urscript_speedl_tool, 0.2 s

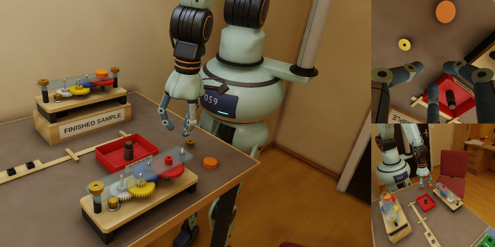R 24 362 651, 0 100 0, -59 0 -81, 34, tips 0 -25 146, 22 13 146, -22 13 147. Base. Camera 452, 5 48 88, 100 -10 0

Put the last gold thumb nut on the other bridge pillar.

speedl(in_tool([-0.007, -0.180, 0.141, -0.02, 0.00, -1.75]), a=5)
rq_move(194)
set_thumb([0.000, 0.000, 0.000])
set_index([0.000, 0.000, 0.000])
set_middle([0.000, 0.000, 0.000])
set_base([0.000, 0.000, 0.00])
